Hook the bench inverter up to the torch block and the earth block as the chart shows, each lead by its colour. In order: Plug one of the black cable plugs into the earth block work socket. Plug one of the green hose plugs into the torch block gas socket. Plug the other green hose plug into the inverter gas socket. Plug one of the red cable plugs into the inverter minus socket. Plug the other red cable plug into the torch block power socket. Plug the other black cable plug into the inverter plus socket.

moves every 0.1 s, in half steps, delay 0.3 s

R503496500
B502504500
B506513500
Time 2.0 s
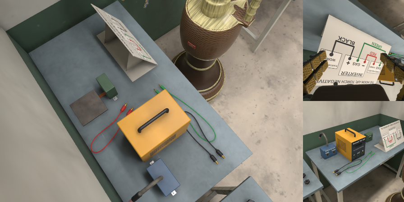C570 R464789510469563429594511469132e527654529

B513527500
B519540500
R506496491 B524550500
B526556500
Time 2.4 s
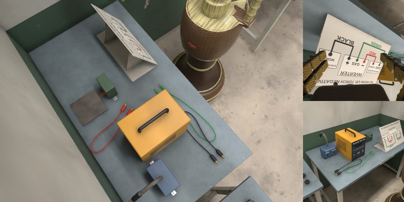C570 R465789506469563429594510469132e530653524

B528559500
B527558500
B525552500
B520543500
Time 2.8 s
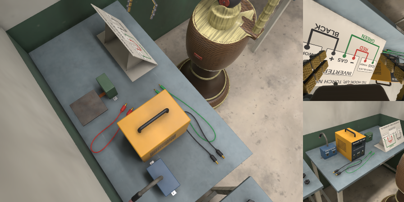C570 R475789482469564429594511469132e539654502

B515531500
B508518500
hold
hold
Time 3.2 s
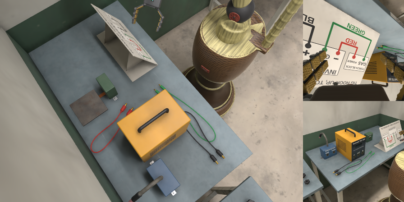C570 R482789466469564429594511469132e545654488

hold
hold
hold
hold
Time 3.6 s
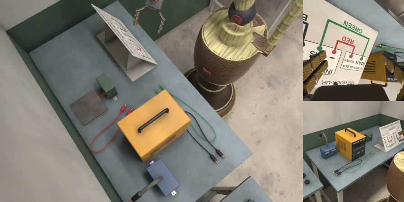C570 R483789464469563429594511469132e547654483

hold
hold
hold
hold
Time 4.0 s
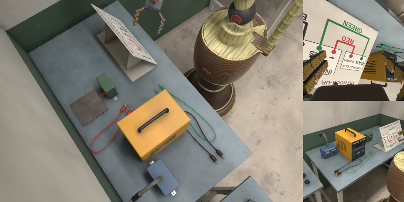C570 R484789463469564429594511469132e547654483

R510492487502492503460
R520488473506484508460
R529484456508476511460
R537482447511470514500
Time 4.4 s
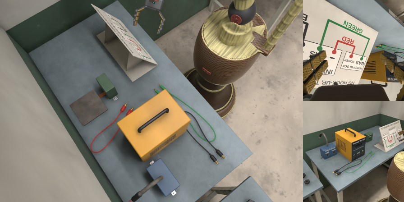C570 R483789463469563429594511469132e547654483

R541480441511466514500
R541478439510464517460
R540478437510462517460
R540478437510462517460
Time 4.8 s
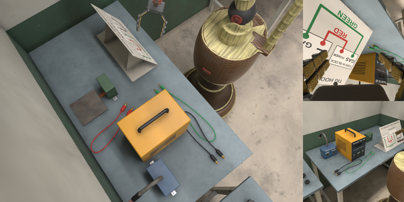C570 R490786453478566429597522490119e551649475

R541480439509464516460
R541480439508464517460
R540480440506464518460
R539480438506462518460
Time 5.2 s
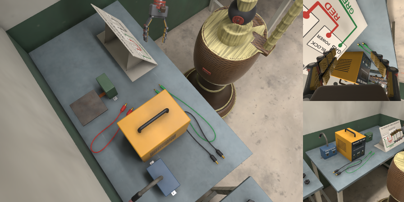C570 R496783442487570429594532514087e554646468

R539480438506462518467
R539480438506464518500
R540480437506464518500
R539480438503464518500
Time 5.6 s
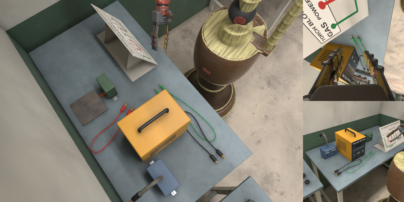C570 R503780429496572431583541538051e560642460

R539480438503462518500
R539482438503462518500
R537480437503462518500
R537482437502464519500
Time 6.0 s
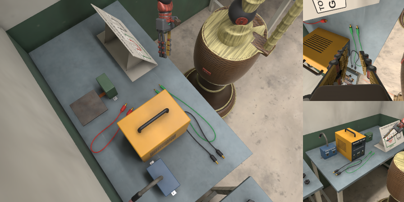C570 R511776415505576435562549561032e568638451

R537480437502464519500
R539482438502464519500
R537482439499462518500
R537482439499462518500
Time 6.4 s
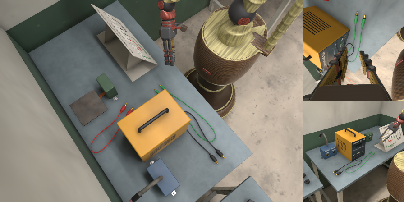C570 R517773403510578439540553575032e573636447

R536482438499462518500
R535482436499464518500
R536482438498464517500
R534482439498462517500
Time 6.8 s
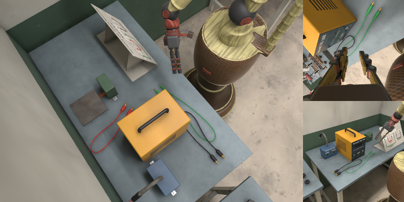C570 R525770389516581444509555583032e581634442

R534482439498462517500
R533484438496462518500
R533484438496464518500
R533484438496464518500
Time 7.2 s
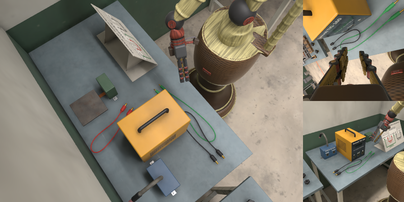C570 R532767376520583449480555581032e584633440

R531482439496462518500
R531484439495462516500
R531484439495462516500
R532484436495464516500
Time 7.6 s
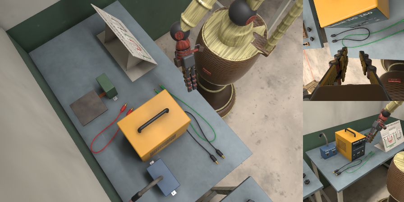C570 R538765363522586453453551572032e586633437

R533484438495464516500
R531486439494462515500
R531486439492462516500
R530486437492462516500
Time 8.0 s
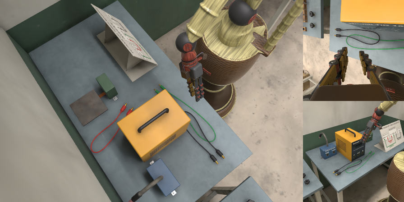C570 R543763351523587457433547558032e586633435

R531486439492464516500
R530486440492464516500
R530484440492462516500
R530484437492462516500
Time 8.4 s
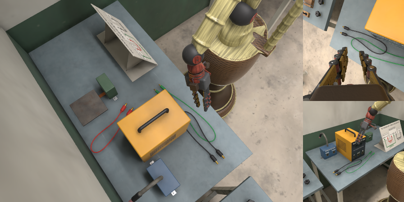C570 R550761338524588460416540536032e586634430

R530486437492462516500
R530486437491462514500
R529486438491462514500
R529486438491464514500
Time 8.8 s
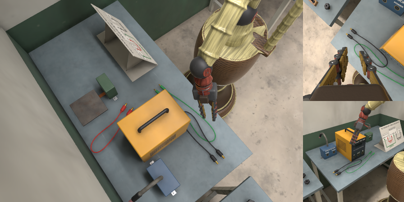C570 R555759325524590463405530511032e585635424

R529486438491464514500
R530488437491462514500
R530488437488462514500
R530488437488462514500
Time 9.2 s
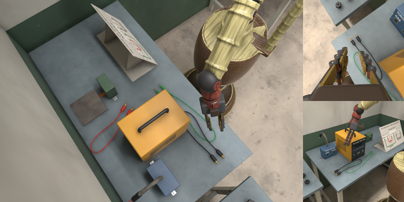C570 R561757312524591465403520484032e584637416

R527488440488464514500
R525488444490466513500
R519490456492474509500
R514490469493482508500
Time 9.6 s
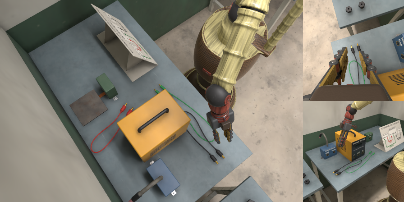C570 R567755298524591466410508458032e584639408

R508492487495490504500
R503494498
hold
hold
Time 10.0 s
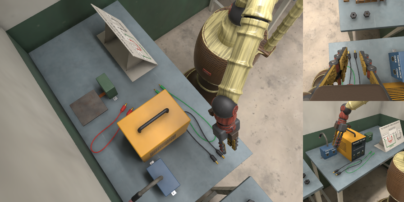C570 R570754289524591466418500443032e584642402

hold
hold
R499494506
hold
hold
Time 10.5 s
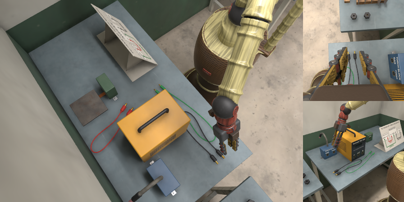C570 R570754289524591466418500442032e584642401

R501496504
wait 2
R500498503
R498504504e497512492
R499516506e497522492
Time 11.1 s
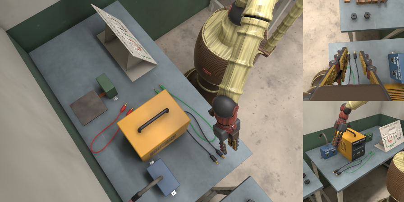C570 R570754289524591466418500442032e585642402

R501528504e497534492
R500536503e497542490
R500544503e496548488
R500548503e496548488
R501542504e497546490
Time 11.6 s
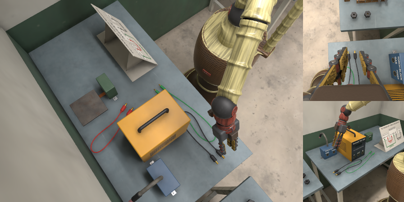C570 R570757290524591466418500443032e585645402

R500534503e498544494
R500534503e498544494
R500538503e498546491
R500538503e498546491
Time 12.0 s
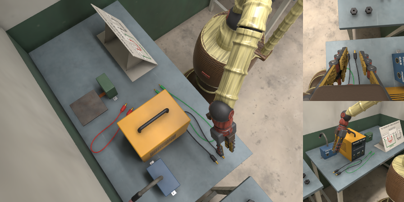C570 R570767289524591466418500442032e584653401

R500536503e497546492
R500536503e498544494
R501536504e497544492
R501536504e497544492
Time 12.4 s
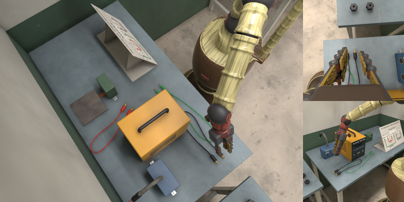C570 R570776289524591466418500442032e584664401

R500536503e497544492
R500536503e497544492
R500538503e497544492
R500536503e497542492
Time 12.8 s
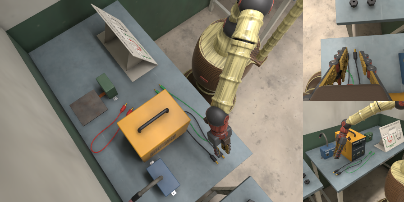C570 R570783289524591466418500442032e584670401

R500532503e497540492
R500530503e497538492
R500532503e497538492
R500530503e498538494
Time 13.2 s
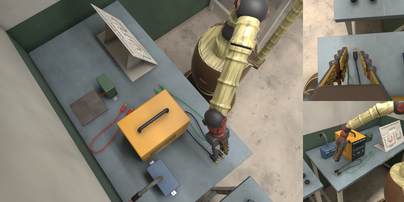C570 R570791289524591466418500442032e584678401

R500532503e498540494
R500532503e498540494
R501534504e497540492
R500530503e497538492
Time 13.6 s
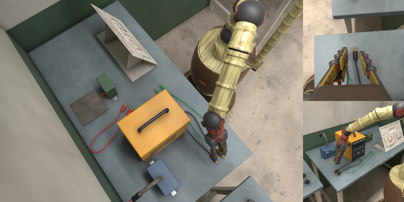C570 R570799289524591466418500443032e584687401

R500530503e497538492
R500530503e497538492
R500530503e497538492
R500524503e498536494
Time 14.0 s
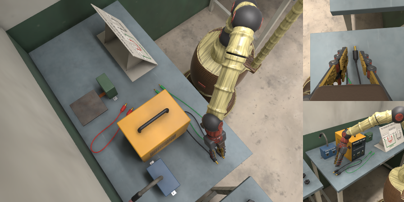C570 R570806289524591466418500442032e584694401

R500516503e499532498
hold
Re498510494
hold
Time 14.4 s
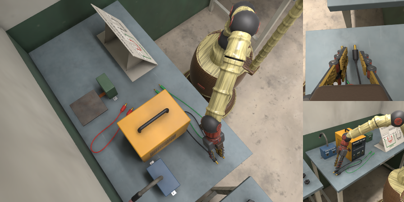C570 R570812289524591466418500442032e584699401

hold
hold
R497500502502498499500
R492502503
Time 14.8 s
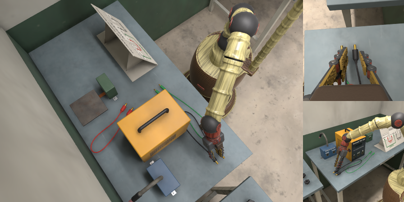C570 R570812290524591466418500442032e585701402

R488502504503496498500
R488502504503496498500
R491504504
R497508502
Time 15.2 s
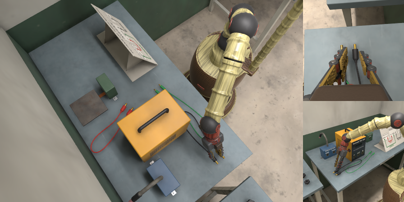C570 R570813290525591467419501442032e584701401

R500508503
R500508503500498500500
R497510502
R498510501
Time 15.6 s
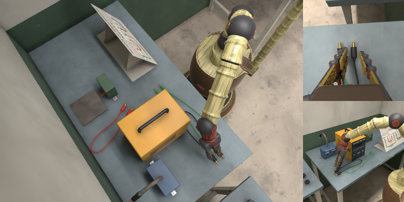C570 R568815290527591469420503440032e582702399

R500508503
R500508503
R500508503
R500510503
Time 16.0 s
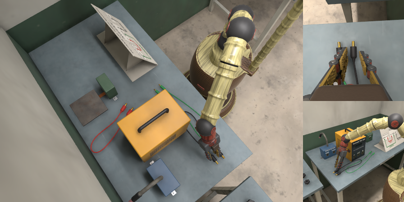C570 R568817290527591469420503440032e582703398

R500510503
R500510503
R500508503
R500508503
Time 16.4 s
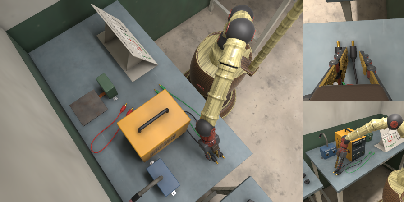C570 R568820290527591469420503440032e582704397

R500506503
R500504503
R500502503
R500502503
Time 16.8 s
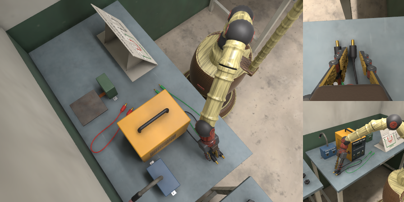C570 R568822290527591469420503440032e581705396

hold
R501500502
R501502502
hold
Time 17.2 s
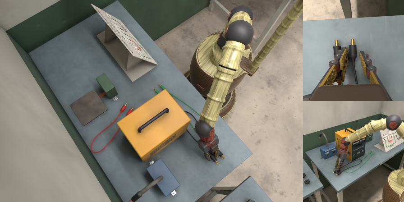C570 R568824290527591469420503440032e581706396

R500502503
R500496503
hold
hold
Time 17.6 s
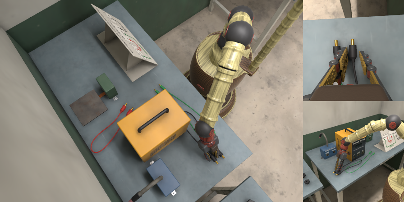C570 R568824290527591469420503440032e581706395

hold
hold
hold
R500496503500500500469
hold
R500498503
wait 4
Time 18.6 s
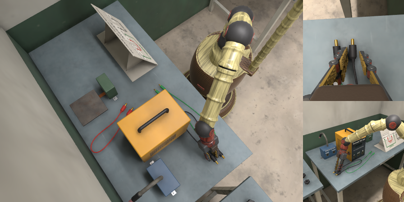C570 R568824290527591469420503440031e581706395

hold
hold
hold
hold
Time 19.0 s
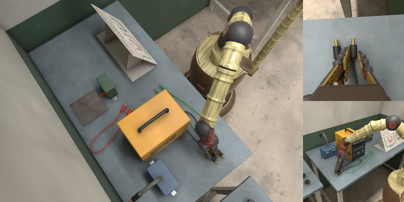C570 R568824290527591469420503440020e581706395

hold
R499474508500502500500
R499450516498506501500
R494418532497512502500
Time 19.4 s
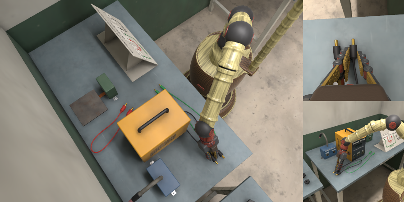C570 R568824290527591469420503440020e581706395

R492406549496518505500
R485396559495522506500
R482400566496524505500
R477404570496524505500
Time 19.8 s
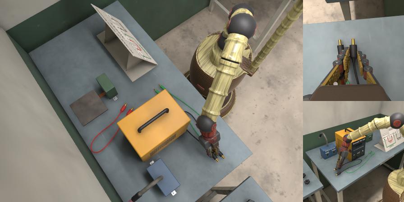C570 R567814294524591466417501444019e583702402

R474406572496524505500
R471408574496522505500
R467410575496522505500
R463414578498520504500
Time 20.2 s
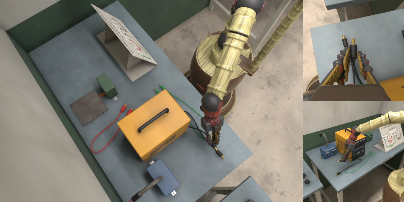C570 R563793308513590459408495461019e592691427

R459416579497520502500
R456418581497518502500
R453422581495518504500
R451424582497518502500
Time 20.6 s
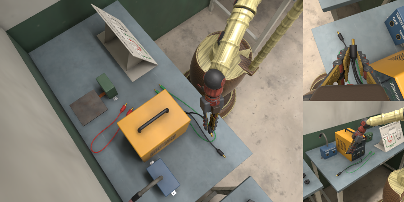C570 R556776323504589454404492474019e600687445

R450426583497518502500
R447428585498518504500
R445432587496516505500
R445434589496516505500
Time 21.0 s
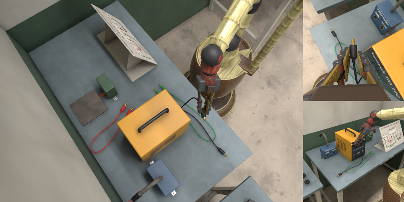C570 R548763337498587451402490485019e606687456

R443438591497518502500
R441442592498518504500
R441444592498518504500
R441450595499518506500
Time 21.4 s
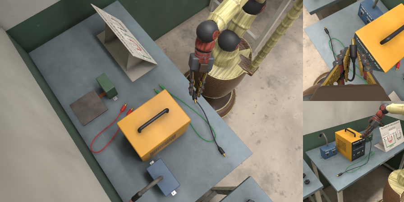C570 R537748357490585449401487498019e619689465

R439452596499520506500
R437456600499522506500
R436462598499522506500
R434470602502524509500
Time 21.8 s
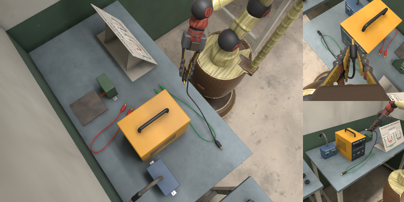C570 R526738375481583448402484511019e629690463

R434478602503526508500
R431492602504530509500
R431508595506534511500
R435534574510538513500
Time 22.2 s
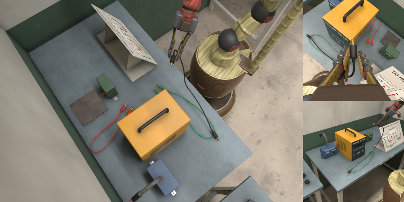C570 R514732394470582451405480526019e634690456

R446558551514540512500
R458584521516538511500
R466600498516536511500
R472608479516534511500
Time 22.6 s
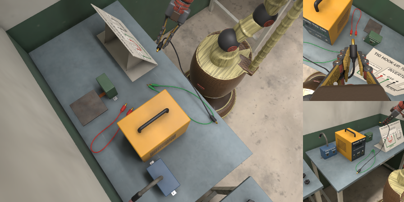C570 R502739409454582465416472546019e636691453

R474608469517532510500
R474606462516528508500
R470606460515524506500
R462604463515522506500
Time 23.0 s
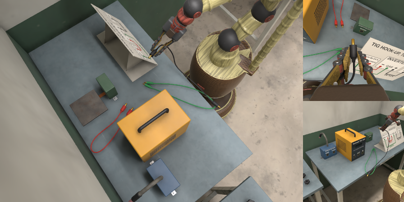C570 R495759407443581487431461561019e629691460

R453602468515520506500
R442596473515518506500
R434592479515516506500
R423586488513514508500
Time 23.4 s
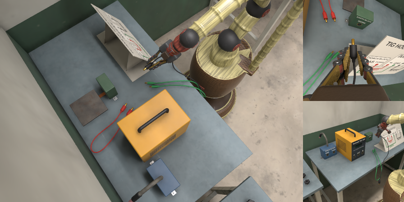C570 R489778400439579504442452566019e615690456

R418582497513510508500
R412576509512504509500
R412572519510500510500
R412566526508498511500
